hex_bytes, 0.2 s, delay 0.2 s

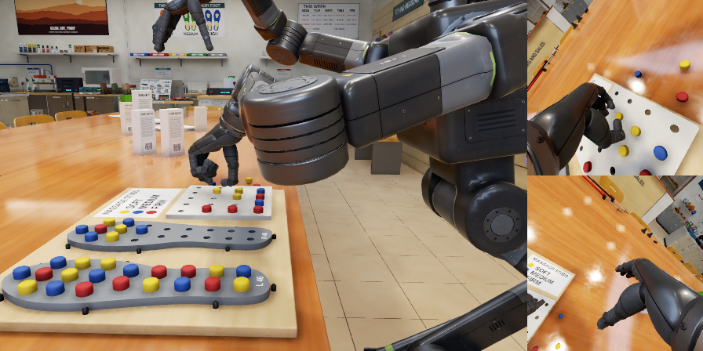R -180 -93 902, 0 100 0, -100 0 6, 96, tips 15 -12 123, 21 106 124, 4 106 125, -13 107 122, -28 104 102. L -96 198 753, 0 100 0, 87 0 -50, 12, tips 18 -28 107, 18 -65 108, 7 -44 74, -10 -40 66, -21 -39 59. Camera 230, 0 22 97, 100 -1 0

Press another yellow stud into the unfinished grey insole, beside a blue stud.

8008008008008008000008008008008008008008008008008008008008008008007F7808829800800800E19800800800800800800800800800800800800800800800
